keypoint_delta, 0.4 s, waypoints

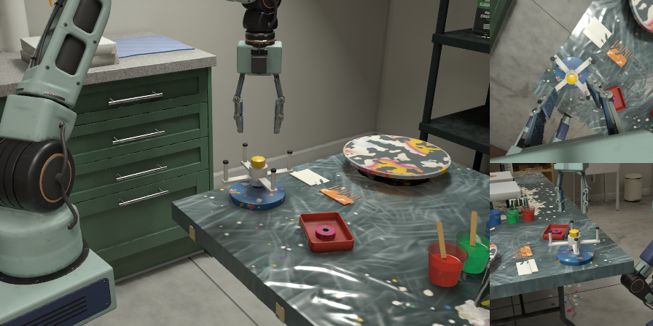R 34 402 1137, 0 100 0, 100 0 -6, 70. Camera 592, 0 40 91, 100 -1 0

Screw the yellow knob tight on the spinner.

done
